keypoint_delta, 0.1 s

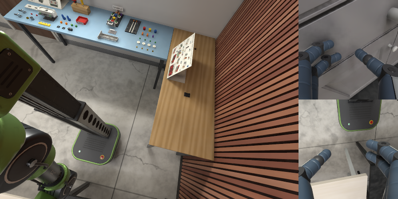R -744 903 81, 17 99 0, 97 -16 -20, 62, tips 0 -40 145, 12 39 146, -12 39 146. L -306 612 -564, 74 39 -55, -67 33 -66, 30, tips 0 21 146, 12 -33 149, -12 -19 147. Base. Camera 1069, 10 91 40, 99 -11 0

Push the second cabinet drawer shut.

R500500500495501501504499499t500499500i500499500m500500500 L446501514470514470531485531t500527500i500478496m500474500
